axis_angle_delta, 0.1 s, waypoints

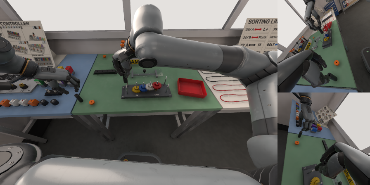R 449 89 971, 0 0 -100, 62 78 0, 10, tips 16 33 123, 25 60 124, 6 60 124, -14 43 56. L 394 349 903, 1 0 -100, -54 84 -1, 25, tips 17 -26 124, 25 -67 125, 6 -68 125, -13 -40 66. Base. Camera 126 4 1245, 62 4 -78, 6 -100 0

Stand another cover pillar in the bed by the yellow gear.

right position: 0.0 -0.2 -1.1; rotation: -0.75 0.62 -0.24 0.3; gripper: 0.0; thumb: 0.1 0.8 -0.2; index: 0.0 -0.5 -0.1; middle: 0.0 -0.4 -0.2; ring: 0.0 -0.1 0.0
left position: 0.0 0.0 0.0; gripper: 2.3; thumb: 0.0 0.0 -0.1; index: 0.0 0.1 0.0; middle: 0.0 0.1 0.0; ring: 0.0 0.0 -0.1
